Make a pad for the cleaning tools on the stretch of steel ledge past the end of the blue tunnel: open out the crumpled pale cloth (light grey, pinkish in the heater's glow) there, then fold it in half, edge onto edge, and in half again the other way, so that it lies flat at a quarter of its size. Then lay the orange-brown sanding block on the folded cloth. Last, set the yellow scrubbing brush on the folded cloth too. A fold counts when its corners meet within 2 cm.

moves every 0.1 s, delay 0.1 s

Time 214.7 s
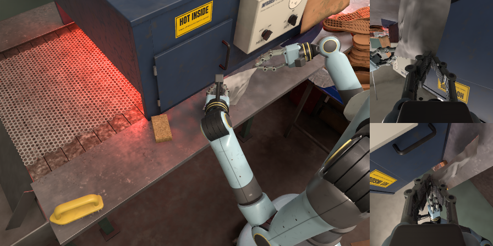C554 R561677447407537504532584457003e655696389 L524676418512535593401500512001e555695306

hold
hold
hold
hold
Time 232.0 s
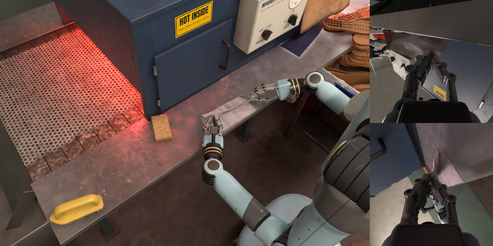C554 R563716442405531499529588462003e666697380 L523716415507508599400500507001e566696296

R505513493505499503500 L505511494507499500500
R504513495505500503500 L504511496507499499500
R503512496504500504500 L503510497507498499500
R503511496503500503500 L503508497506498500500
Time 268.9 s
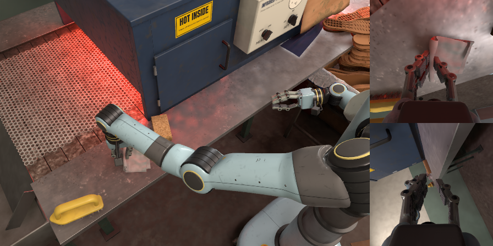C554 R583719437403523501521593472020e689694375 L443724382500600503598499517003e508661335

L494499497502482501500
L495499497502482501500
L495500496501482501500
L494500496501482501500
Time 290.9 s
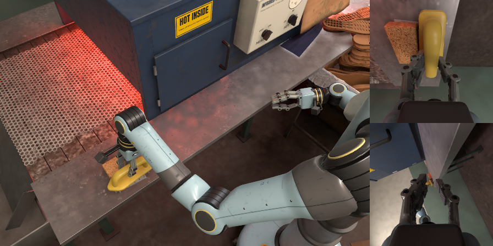C554 R583718437403523501521593472020e689694375 L451712362483598487560500420024e515675314

L500500500500501500515
L500501500500501500522
L500500500500500500500
hold
hold
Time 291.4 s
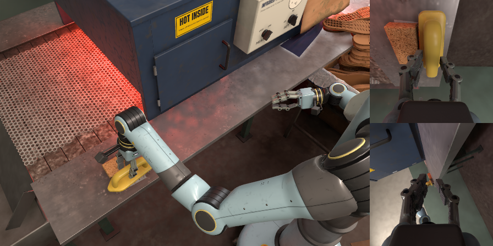C554 R583718437403523501521593472020e689694375 L451713362483598487560500420042e515675314

L501498500
L501490500501499501500
L502480501501499502500
L505472502502500503500
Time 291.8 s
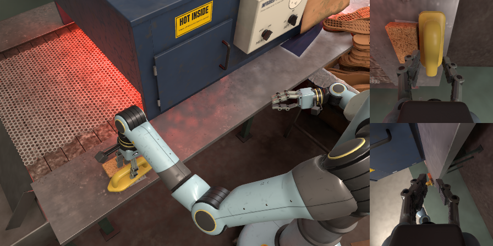C554 R583718437403523501521593472020e689694375 L451711363483598488560501420046e514675314

L509468503504500504510
L520469505507499504500
L531471506510499505519
L539474507513499505500
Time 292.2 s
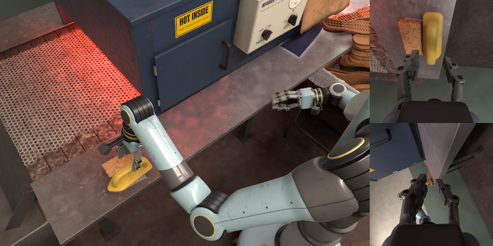C554 R583718437403523501521593472020e689694375 L455698364477597494560510421055e514674310

L542476507514498505510
L543476508514498505500
L541477508513498504508
L532482506510499503500
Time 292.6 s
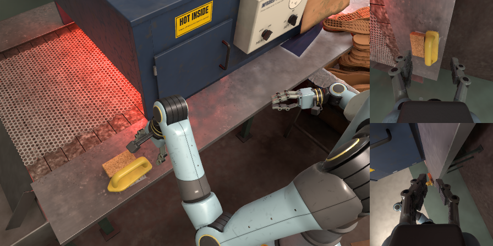C554 R583718437403523501521593472020e689694375 L473687367468594512560531426076e517677298

L522488504507499502500
L511495502504500500500
L504499501
hold
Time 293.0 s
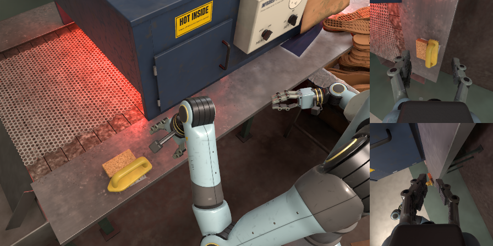C554 R583718437403523501521593472020e689694375 L483681368464590522560541431079e519678294

hold
hold
hold
hold
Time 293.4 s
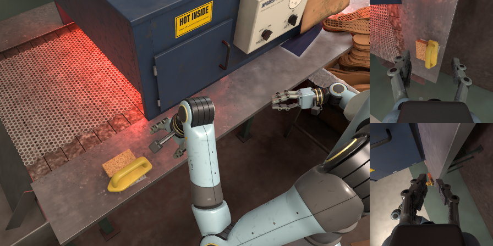C554 R583718437403523501521593472020e689694375 L483681368464591523560541431079e519678294

hold
hold
hold
hold
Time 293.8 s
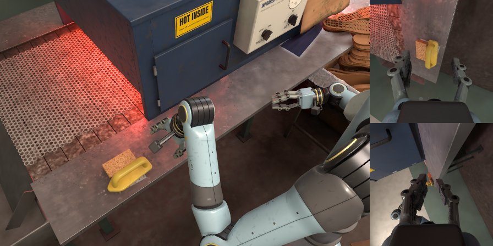C554 R583718437403523501521593472020e689694375 L483681368464591523560541431079e519678294

hold
hold
hold
hold
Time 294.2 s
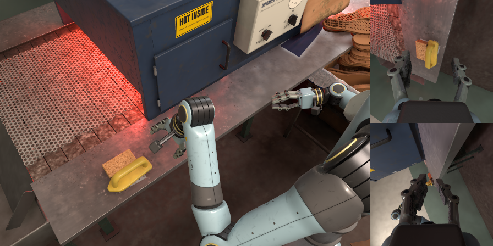C554 R583718437403523501521593472020e689694375 L483681368464591523560541431079e519678294

done
